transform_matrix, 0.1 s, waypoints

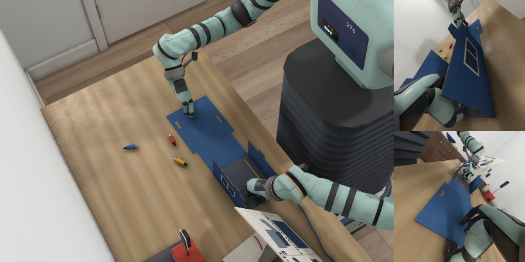R 445 -215 760, 2 12 -99, 21 97 12, 25, tips 13 13 90, 13 65 92, 5 36 62. L 420 140 759, 0 -1 -100, -62 79 0, 0, tips 13 -35 89, 16 -41 91, 5 -38 52. Base. Camera 789 635 2042, -22 -50 -84, -88 48 -6
right matrix: -0.978 0.208 0.019 0.445 0.209 0.971 0.120 -0.215 0.006 0.122 -0.993 0.760; gripper: 0.025; thumb: 0.013 0.013 0.090; index: 0.013 0.065 0.092; middle: 0.005 0.036 0.062
left matrix: -0.788 -0.616 -0.004 0.420 -0.616 0.788 -0.009 0.140 0.009 -0.005 -1.000 0.759; gripper: 0.000; thumb: 0.013 -0.035 0.089; index: 0.016 -0.041 0.091; middle: 0.005 -0.038 0.052
base: 0.000 0.000 0.000

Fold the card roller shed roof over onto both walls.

right matrix: -0.978 0.208 0.021 0.445 0.209 0.972 0.106 -0.213 0.002 0.108 -0.994 0.759; gripper: 0.026; thumb: 0.013 0.014 0.090; index: 0.013 0.066 0.092; middle: 0.005 0.036 0.063
left matrix: -0.788 -0.615 -0.009 0.420 -0.615 0.788 0.002 0.141 0.006 0.007 -1.000 0.752; thumb: 0.019 -0.055 0.074; index: 0.021 -0.023 0.074; middle: 0.005 -0.038 0.053
base: -0.001 0.001 0.000
